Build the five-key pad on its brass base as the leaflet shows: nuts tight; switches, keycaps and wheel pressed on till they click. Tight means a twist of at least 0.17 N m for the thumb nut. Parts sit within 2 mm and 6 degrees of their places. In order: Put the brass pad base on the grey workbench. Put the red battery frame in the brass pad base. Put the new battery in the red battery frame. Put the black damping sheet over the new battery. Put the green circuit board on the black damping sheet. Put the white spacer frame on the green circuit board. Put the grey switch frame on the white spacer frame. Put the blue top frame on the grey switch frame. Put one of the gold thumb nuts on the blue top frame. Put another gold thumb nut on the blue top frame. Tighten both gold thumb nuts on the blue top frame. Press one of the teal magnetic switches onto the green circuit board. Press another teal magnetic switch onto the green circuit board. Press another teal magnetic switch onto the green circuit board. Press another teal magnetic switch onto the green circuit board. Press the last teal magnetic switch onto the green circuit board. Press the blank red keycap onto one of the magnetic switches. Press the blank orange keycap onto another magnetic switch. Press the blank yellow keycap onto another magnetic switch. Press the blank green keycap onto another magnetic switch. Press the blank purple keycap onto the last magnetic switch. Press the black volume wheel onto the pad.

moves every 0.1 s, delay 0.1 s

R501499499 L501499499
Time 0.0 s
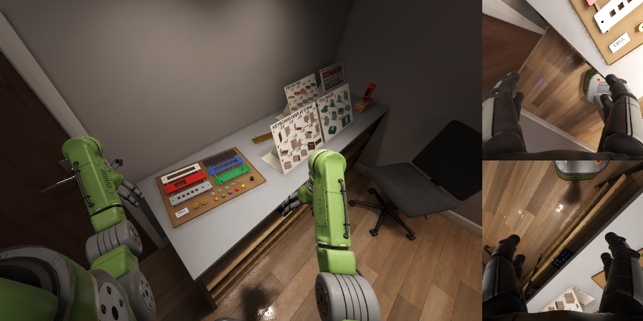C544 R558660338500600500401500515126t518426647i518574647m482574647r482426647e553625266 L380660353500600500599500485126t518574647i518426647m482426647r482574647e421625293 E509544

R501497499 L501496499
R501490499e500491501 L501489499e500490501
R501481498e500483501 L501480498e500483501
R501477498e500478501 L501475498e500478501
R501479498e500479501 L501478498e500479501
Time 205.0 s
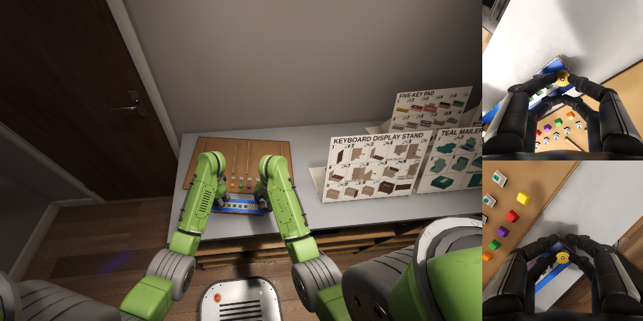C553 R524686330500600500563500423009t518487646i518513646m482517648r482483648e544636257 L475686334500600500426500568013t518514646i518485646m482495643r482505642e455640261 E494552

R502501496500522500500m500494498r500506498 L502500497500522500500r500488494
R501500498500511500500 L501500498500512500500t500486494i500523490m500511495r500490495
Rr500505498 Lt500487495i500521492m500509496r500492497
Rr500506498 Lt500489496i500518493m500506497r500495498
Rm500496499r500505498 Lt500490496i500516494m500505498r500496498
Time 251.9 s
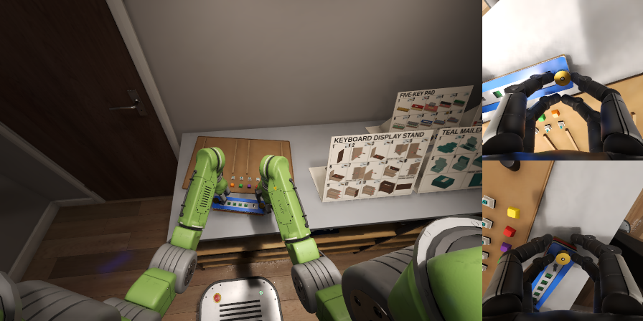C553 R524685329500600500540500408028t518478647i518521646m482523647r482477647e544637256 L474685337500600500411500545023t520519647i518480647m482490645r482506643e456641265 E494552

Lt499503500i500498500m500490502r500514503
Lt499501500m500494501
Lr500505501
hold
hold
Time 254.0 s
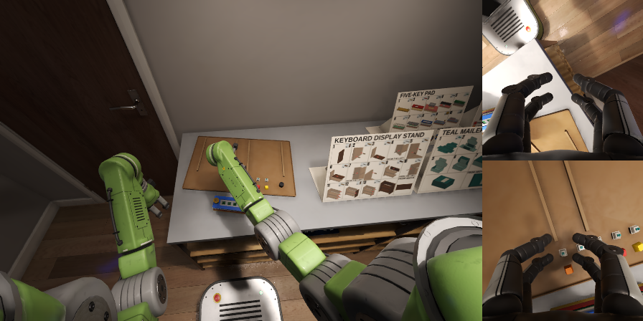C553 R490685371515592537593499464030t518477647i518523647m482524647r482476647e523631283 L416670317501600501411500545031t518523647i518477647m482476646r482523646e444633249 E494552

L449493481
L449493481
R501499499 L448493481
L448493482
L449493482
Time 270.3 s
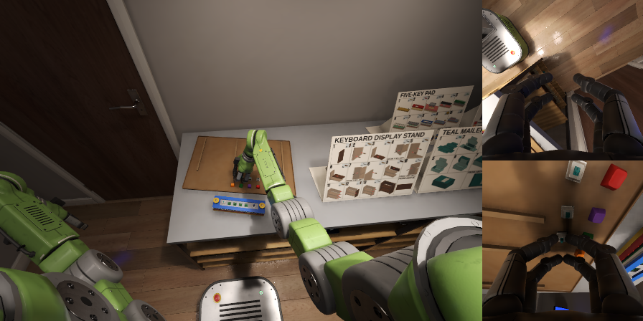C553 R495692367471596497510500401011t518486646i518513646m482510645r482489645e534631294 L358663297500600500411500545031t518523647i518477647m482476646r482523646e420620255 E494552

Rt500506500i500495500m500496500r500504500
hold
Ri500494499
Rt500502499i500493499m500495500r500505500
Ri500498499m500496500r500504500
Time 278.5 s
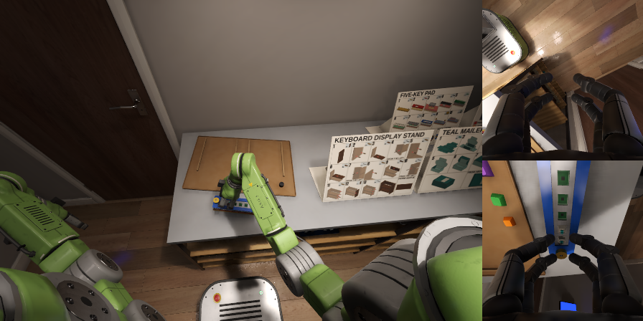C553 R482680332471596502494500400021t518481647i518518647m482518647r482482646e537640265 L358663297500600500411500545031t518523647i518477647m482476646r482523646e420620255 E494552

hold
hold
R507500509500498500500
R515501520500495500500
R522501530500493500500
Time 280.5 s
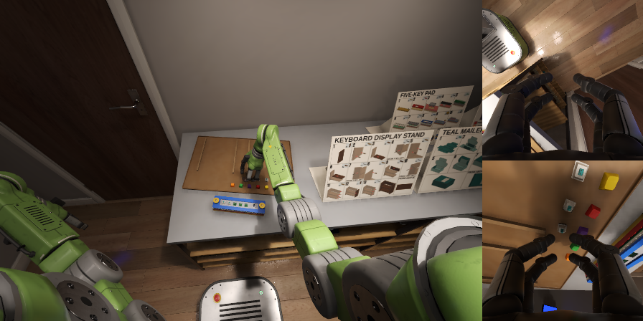C553 R505687365472596493521500402021t518481647i518518647m482518647r482482646e538630293 L358663297500600500411500545031t518523647i518477647m482476646r482523646e420620255 E494552

R501512499
R501509500
R501506499
R501503499
hold
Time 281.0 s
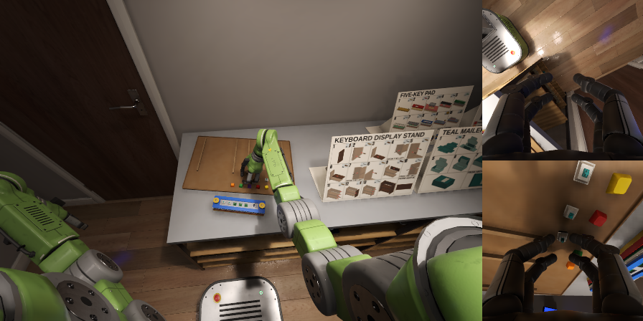C553 R505692365471596494520500402021t518481647i518518647m482518647r482482646e538631293 L358663297500600500411500545031t518523647i518477647m482476646r482523646e420620255 E494552

hold
Rt501501500
Rt501503500i500498500m500498500r500502500
R501501499t500508497i500489496m500489496r500511496
R501500499t500516493i500477490m500477490r500522490
R501499499t500519491i500470486m500472486r500527487
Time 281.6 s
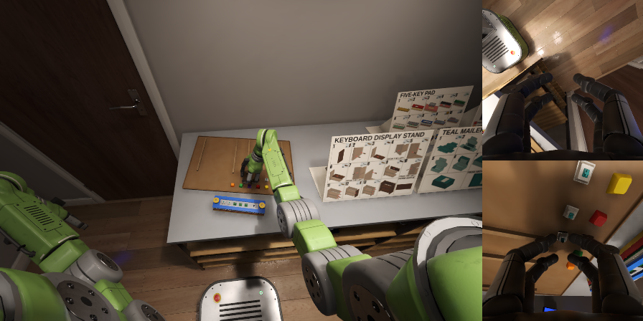C553 R505692365472596494520500402012t518486645i518514645m482512645r482488645e538631294 L358663297500600500411500545031t518523647i518477647m482476646r482523646e420620255 E494552

Rt500510496i500484494m500487494r500513495
Rt500503500i500496500m500499501r500501501
Rt500499501i500503502m500505503r500495503
hold
hold
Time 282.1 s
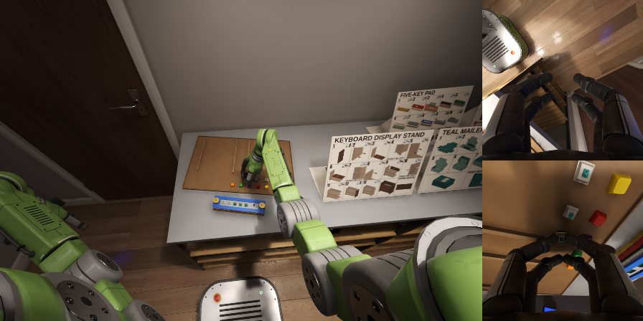C553 R505692365472596494520500402008t518487646i518511645m482508644r482492644e538631293 L358663297500600500411500545031t518523647i518477647m482476646r482523646e420620255 E494552

Rt500503499i500499500m500500501r500500501
Rm500499500
Rr500501500
Rt500502500i500497500
hold
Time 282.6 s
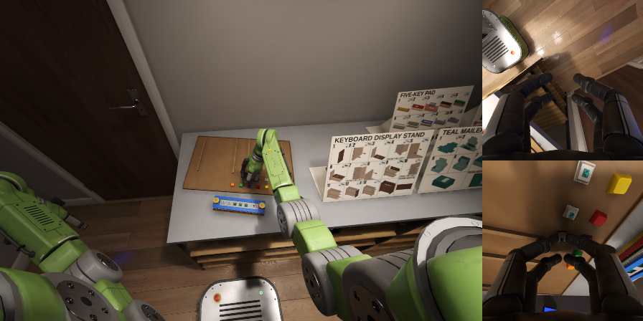C553 R505692365472596494520500402009t518487645i518512646m482509645r482491645e538631293 L358663297500600500411500545031t518523647i518477647m482476646r482523646e420620255 E494552

Ri500497499
Rt500503499m500499500r500501500
hold
R501499499
R501497499
R501496499
R501495499
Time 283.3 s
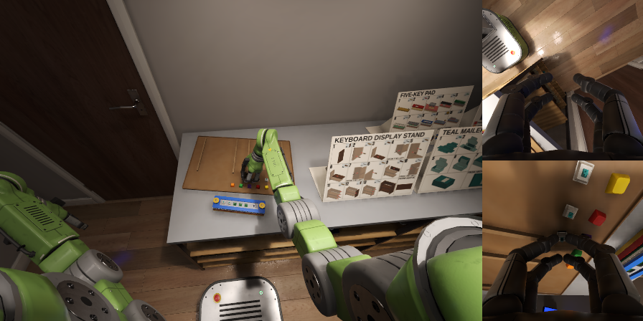C553 R505691365472596494520500402008t518487646i518512646m482508645r482492645e538631293 L358663297500600500411500545031t518523647i518477647m482476646r482523646e420620255 E494552

R501496499
hold
hold
hold
R501496499
R501492499
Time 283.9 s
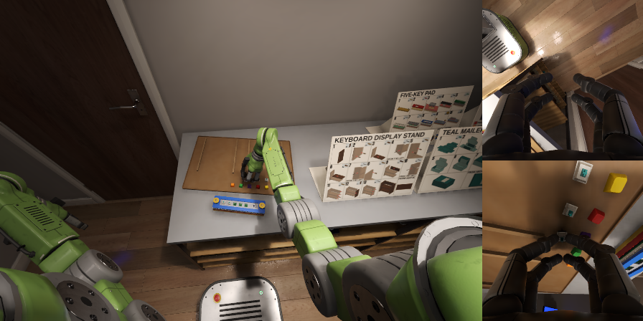C553 R505690365471596494520500402008t518487646i518512646m482508645r482492645e538631293 L358663297500600500411500545031t518523647i518477647m482476646r482523646e420620255 E494552

R500485498
R498479494500501500500
R491479479500504500500
R483483463500507500500
R478486452500509500500
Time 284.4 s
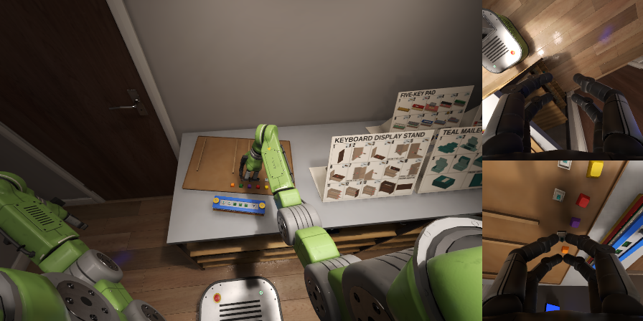C553 R503681359471596496516500401008t518488646i518512646m482508645r482492645e538631289 L358663297500600500411500545031t518523647i518477647m482476646r482523646e420620254 E494552

R475488447500510500500
R475490449499510500500
R478493454499509501500t500504499i500496499m500499499r500501499
R485500467499506501500i500495499m500498499r500502499
R491507480498503501500
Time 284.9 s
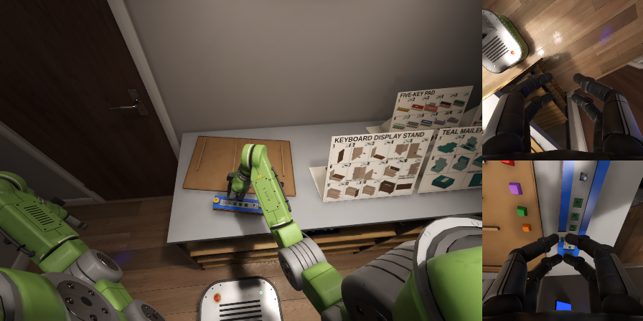C552 R490676334471596502499501400008t518488646i518512646m482507645r482492645e538638268 L358663298500600500411500545031t518523647i518477647m482476646r482523646e420620255 E494552

R496506491499502500500t500503499m500499500r500501500
Ri500496498r500500501
hold
hold
R501507499499499501500
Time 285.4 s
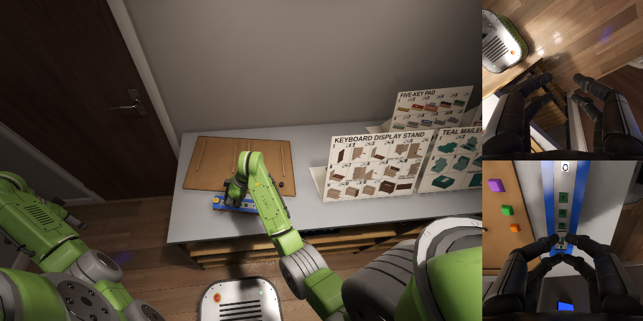C553 R488678331471596501496500400008t518488646i518512646m482507645r482492645e539640263 L358663297500600500411500545031t518523647i518477647m482476646r482523646e420620255 E494552

R501514499
R501514499
R501510499
R501507498
R501506499501500500500
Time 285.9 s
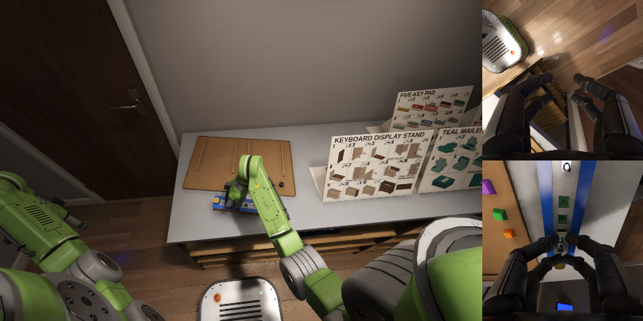C553 R488684331471596500497499400008t518488646i518512646m482507645r482492646e539642263 L358663297500600500411500545031t518523647i518477647m482476646r482523646e420620255 E494552

R501504499
Rt500501500i500498500r500501499
Ri500498500
hold
Rt500502499i500496499m500497499r500503498
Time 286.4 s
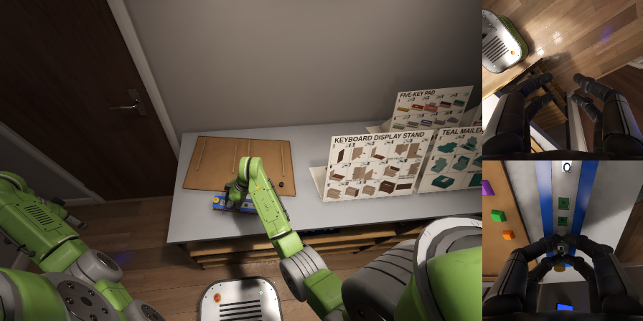C553 R488685331471596501497500400002t518491645i518508645m482507645r482492645e539642263 L358663298500600500411500545031t518523647i518477647m482476646r482523646e420620255 E494552

Rt500506498i500491497m500492497r500508497
R501502499t500508497i500488495m500489495r500512495
R501503499
Rt500509496i500485493m500487494r500513494
R501504499i500485493m500487494r500513494
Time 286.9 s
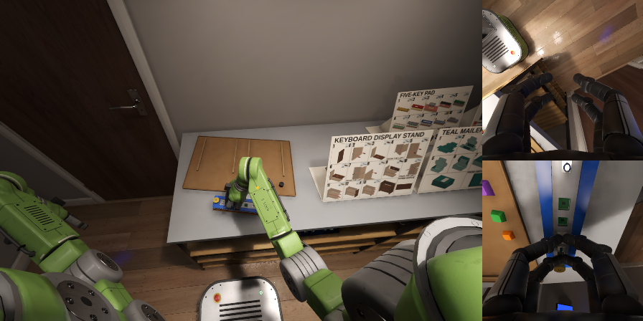C552 R488685331471596501497500400000t518494644i518507645m482504644r482495644e539642263 L358663298500600500411500545031t518523647i518477647m482476646r482523646e420620255 E494552

Rt500509496i500483492m500486493r500514493
Rt500510496i500482491m500484492r500516492
Rt500511495i500481490m500483491r500517491
Rt500512495i500479489m500482490r500519490
Rt500512494i500478488m500480489r500520489
Rt500513493i500477487m500479488r500521488
Rt500514493i500476486m500478487r500522487
Rt500515492i500475485m500477486r500523486
R501503499t500516491i500474484m500476485r500524485
R501500499
R501498499t500514493i500478487m500480488r500520488
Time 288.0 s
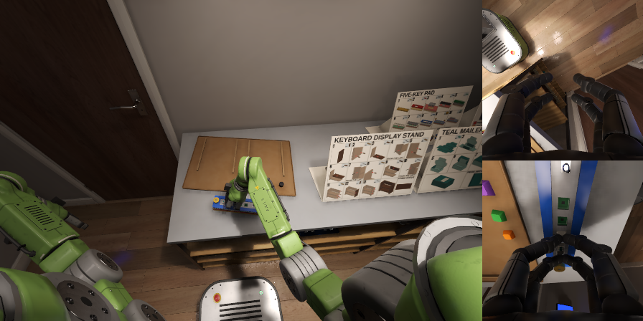C552 R488685331471596501497500400000t518493644i518507645m482505644r482495645e539642263 L358663298500600500411500545031t518523647i518477647m482476646r482523646e420620256 E494552

R501495499t500509496i500484492m500486493r500515493
Rm500487493r500514493
Rt500510495m500485492r500515492
Rt500506497i500489494m500490495r500511494
Ri500489495r500511495
